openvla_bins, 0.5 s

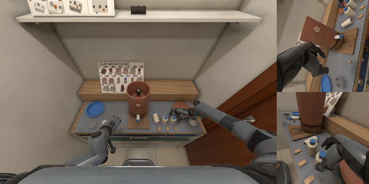R 315 224 807, -36 76 54, -57 -64 51, 65, tips 17 6 124, 27 88 125, 6 87 124, -13 41 67. L -164 218 630, -30 31 90, -58 69 -43, 20, tips 17 -21 124, 26 -72 125, 6 -44 74, -13 -40 66. Base. Head 0 50. Camera 875, 0 -64 -77

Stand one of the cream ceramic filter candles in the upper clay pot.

128 138 140 128 128 128 172 128 128 128 128 128 128 128 128 128 128 128 128 128 128 128 128 128 128 54 128 128 128 128 128 128 128 128 128 128 128 128 128 128 128 128 128
